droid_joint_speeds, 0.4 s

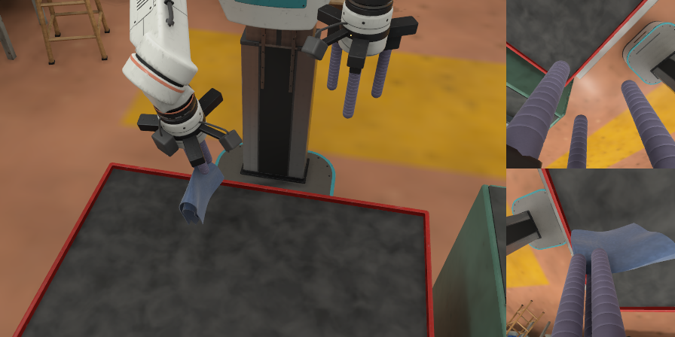R joints 121 -11 15 44 36 -105 110, 716 -14 1112, -22 11 -97, 85 50 -14, 10. L joints 153 1 3 76 25 -92 -4, 661 229 1262, -1 0 -100, -57 -82 0, 67. Torso joints 793. Camera 1327 205 1766, -68 -14 -72, -20 98 0

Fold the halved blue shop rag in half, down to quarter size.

[-0.21, 0.11, -0.02, -0.33, 0.04, -0.29, -0.01, 0.95, 0.01, 0.00, 0.00, 0.01, 0.00, 0.00, 0.00, 0.43, 0.000]
